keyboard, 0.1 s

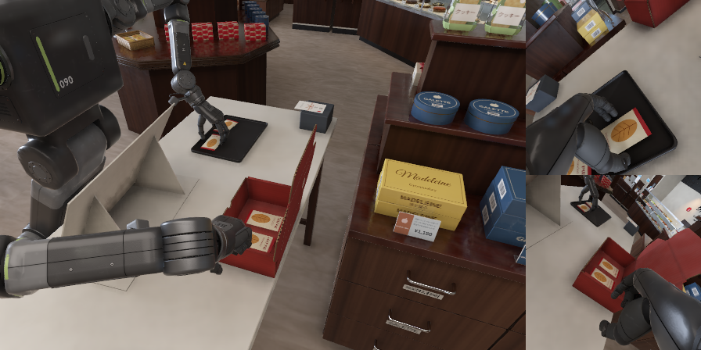R -74 528 404, 3 99 10, 31 -10 94, 25, tips 15 19 124, 15 74 125, 6 44 75, -10 40 66, -22 39 60. L -183 644 1030, -1 100 -3, -94 0 33, 63, tips 15 -8 124, 24 -86 125, 7 -86 125, -10 -40 66, -22 -39 60. Base. Camera 1470, 0 62 78, 100 -1 0

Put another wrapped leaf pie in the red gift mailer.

L> a1 f3
